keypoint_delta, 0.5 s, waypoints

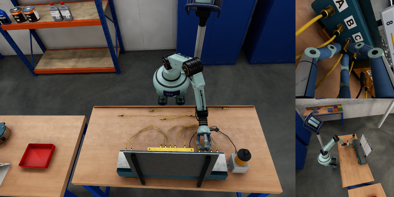R 257 1251 557, -6 28 -96, -87 -48 -9, 17, tips 0 -17 147, 14 8 146, -14 8 146. Base. Camera 1310, -8 78 62, 100 10 0

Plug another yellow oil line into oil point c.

R502510507502487495495482498t500500500i501500500m497501501 B500500500
